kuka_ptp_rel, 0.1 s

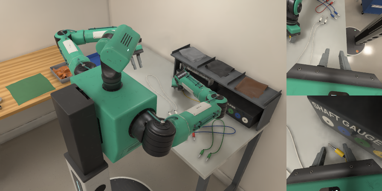R joints 77 -1 -98 68 60 -47 37, 691 192 856, 41 40 -82, 69 -73 -1, 50. L joints 100 82 -95 119 127 -78 -65, 435 319 1070, -11 -58 -81, -99 17 1, 29. Torso joints 642. Base. Camera -351 -667 1891, 49 59 -64, 76 -64 0

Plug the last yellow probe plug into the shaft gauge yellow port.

R: PTP_REL {A1 -0.06, A2 0.51, A3 0.00, A4 0.79, A5 0.30, A6 0.51, A7 -1.14}
R: GRIP(44.7)
